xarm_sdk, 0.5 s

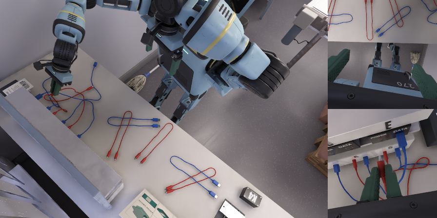R 638 -173 200, 50 8 -87, 16 -99 0, 12. L 341 134 519, 0 0 -100, 0 -100 0, 110. Base. Camera 685 452 1008, -42 -30 -86, -76 63 15
right.set_servo_cartesian([637.7, -172.7, 200.1, 179.8, -30.1, 9.4])
right.set_gripper_position(89)
left.set_servo_cartesian([340.6, 133.8, 519.5, 180.0, 0.0, 0.0])
left.set_gripper_position(850)
base.move(0.0, 0.0, 0.0)

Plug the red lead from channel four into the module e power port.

right.set_servo_cartesian([659.9, -169.6, 170.9, 179.8, -30.5, 12.1])
right.set_gripper_position(0)
left.set_servo_cartesian([340.7, 133.1, 519.7, 180.0, 0.0, 0.0])
